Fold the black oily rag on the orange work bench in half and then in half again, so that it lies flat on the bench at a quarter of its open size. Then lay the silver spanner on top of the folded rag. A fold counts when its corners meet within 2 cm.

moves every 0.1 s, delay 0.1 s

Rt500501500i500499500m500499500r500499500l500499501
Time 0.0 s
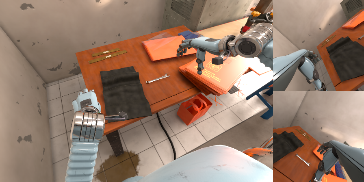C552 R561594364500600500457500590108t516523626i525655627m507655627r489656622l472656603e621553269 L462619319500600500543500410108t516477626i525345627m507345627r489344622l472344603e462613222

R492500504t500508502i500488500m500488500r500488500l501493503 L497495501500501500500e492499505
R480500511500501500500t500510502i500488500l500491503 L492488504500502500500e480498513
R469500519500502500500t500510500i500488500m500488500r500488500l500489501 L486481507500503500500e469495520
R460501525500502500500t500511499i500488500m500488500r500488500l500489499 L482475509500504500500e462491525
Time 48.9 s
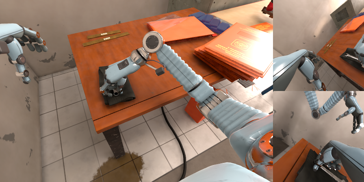C552 R482609333500600500406500466003t517569628i516609628m506569581r491563572l480561562e567589303 L431561325500600500513500401108t516477626i525345627m507345627r489344622l472344603e412577253

R500500500t499504498i500495500
Ri500495500
Ri501495500
Ri501495500
hold
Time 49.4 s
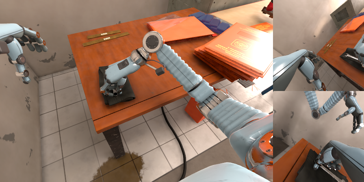C552 R482609333500600500406500466000t517572627i516606628m506569581r491563572l480561562e567589303 L431561325500600500513500401108t516477626i525345627m507345627r489344622l472344603e412577253

Rt499503501i500496499
Rt500509499i502487496m501499497r499500497l500500497
Rt500516496i503479493m501499496r499499496
Rt500517493i504476492m501499496l501500496
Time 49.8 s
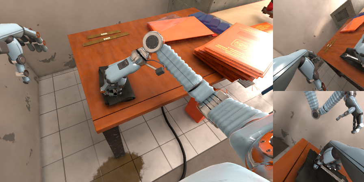C552 R482609333500600500406500466000t517573628i517605628m506568582r491563572l480561562e567589303 L431561325500600500513500401108t516477626i525345627m507345627r489344622l472344603e412577253

Rt500520490i505473492m501499496r500500496l501500496
Rr500500496
Rm501499496r500500496l501500497
Rm501499496r500500496l500500497
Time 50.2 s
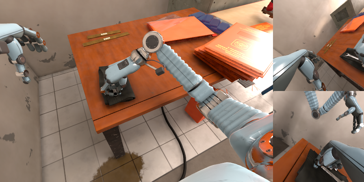C552 R482609333500600500406500466000t518575627i517603627m506564581r491562566l479561557e567589303 L431561325500600500513500401108t516477626i525345627m507345627r489344622l472344603e412577253

R500494500
R500483501m501499495r500500496l500500497
R499473504
R497466507r499501497l500501497
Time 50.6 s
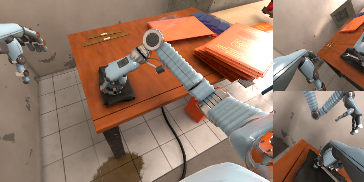C552 R482605334500600500406500466000t518575626i517603627m506563581r491561562l479561554e567588304 L431561325500600500513500401108t516477626i525345627m507345627r489344622l472344603e412577253

R495461512
R494459517
R492460522r500502499
R491462527
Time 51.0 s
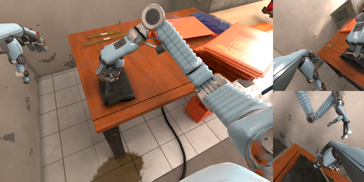C552 R480589339500600500406500466000t518575627i517603627m506563581r490562559l478562551e562579313 L431561325500600500513500401108t516477626i525345627m507345627r489344622l472344603e412577253

R492462523
R495461513r499502499
R499464503
R501470497
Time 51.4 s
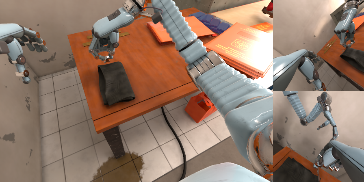C552 R477572348500600500406500466000t518575626i517603627m506563581r491564558l478562551e555566322 L431561325500600500513500401108t516477626i525345627m507345627r489344622l472344603e412577253

R502480496
R501491497
hold
hold
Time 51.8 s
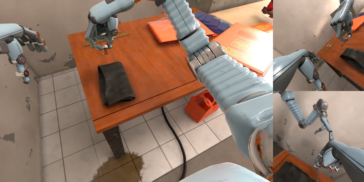C552 R478563347500600500406500466000t518575626i517603627m506563581r490565558l478562551e554562324 L431561325500600500513500401108t516477626i525345627m507345627r489344622l472344603e412577253

R501506489
R503512478
R504515473
R504517474
